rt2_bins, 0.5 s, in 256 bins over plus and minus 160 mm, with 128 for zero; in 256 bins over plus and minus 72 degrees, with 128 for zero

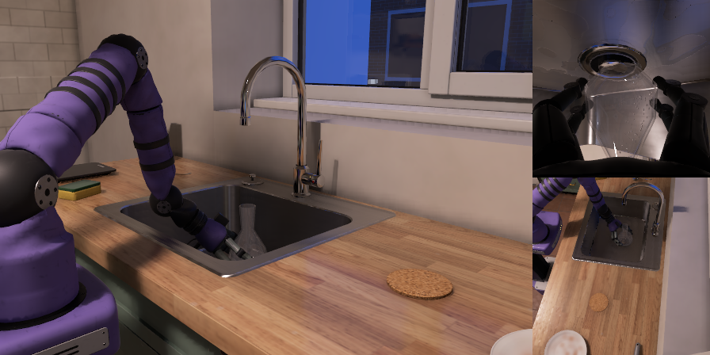R 591 126 779, 64 -37 -67, 50 87 0, 91, tips 19 -54 146, 18 52 147, -18 53 146, -18 -53 146. Camera -116 -720 1250, 66 72 -23, 74 -68 0

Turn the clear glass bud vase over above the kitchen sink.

0 127 127 128 128 128 128 15 127 116 128 128 142 128 128 144 128 128 114 128
